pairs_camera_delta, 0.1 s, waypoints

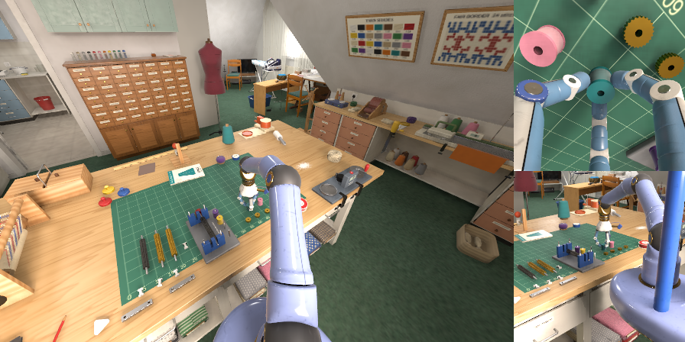R -39 174 970, 0 80 59, -72 42 -56, 25, tips 0 -20 146, 19 11 146, -18 10 146. Camera 749, 0 -80 -60

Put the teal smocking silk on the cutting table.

position x=+0 y=+0 z=+0 rotation rx=+0.1 ry=-0.3 rz=-0.2 grip=+2 thumb thumb_x=+0 thumb_y=-2 thumb_z=+0 index index_x=+2 index_y=+1 index_z=+0 middle middle_x=-1 middle_y=+1 middle_z=+0
